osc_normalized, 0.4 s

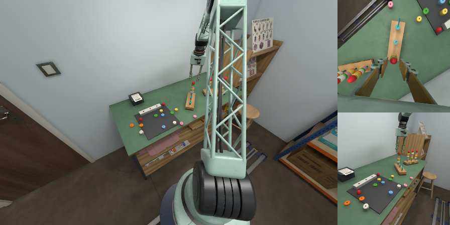R 746 -566 216, 0 0 -100, 71 71 0, 46. Camera 48 167 785, 59 -37 -72, -54 -84 0

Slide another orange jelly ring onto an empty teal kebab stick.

[-0.021, 0.201, 0.332, 0.000, 0.000, 0.000, 0.47]
